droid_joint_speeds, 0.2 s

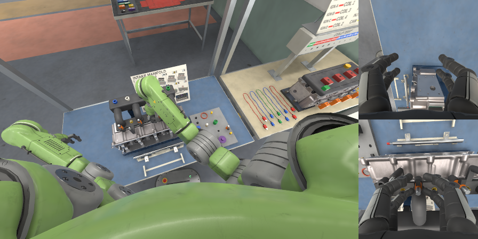R joints -36 -7 67 50 123 144 59, 441 63 283, 0 0 -100, -16 99 0, 20, tips 18 -18 147, 18 18 147, -18 17 146, -18 -17 147. L joints 52 -15 65 58 128 137 -93, 335 518 237, 0 -1 -100, 98 18 0, 84, tips 18 50 146, 18 -50 147, -18 -50 147, -18 50 147. Torso joints 811. Base. Camera 95 -7 917, 45 -7 -89, -14 -99 0

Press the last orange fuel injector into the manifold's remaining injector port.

[0.00, 0.00, 0.05, -0.03, -0.04, 0.05, -0.03, 0.82, 0.000, 0.000, 0.000, 0.000, 0.000, 0.000, 0.000, 0.000, 0.000, 0.000, 0.000, 0.000, 0.00, 0.00, 0.00, 0.00, 0.00, 0.00, 0.00, 0.33, 0.000, 0.000, 0.000, 0.000, 0.000, 0.000, 0.000, 0.000, 0.000, 0.000, 0.000, 0.000, 0.000, 0.000, 0.000, 0.00]
